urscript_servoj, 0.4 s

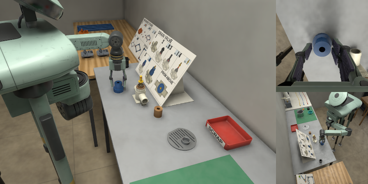R joints -97 104 71 129 67 95 -96, 527 164 50, 0 0 -100, 86 -50 0, 53. Torso joints 584. Base. Camera 58 -619 611, 51 65 -56, 80 -60 2
servoj([-1.6873, 1.8150, 1.2413, 2.2573, 1.1703, 1.6608, -1.6713])
rq_move(142)
set_torso([0.584])
set_base([0.000, 0.000, 0.0000])

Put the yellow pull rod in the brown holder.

servoj([-1.6814, 1.8701, 1.1475, 2.2005, 1.0743, 1.7153, -1.6630])
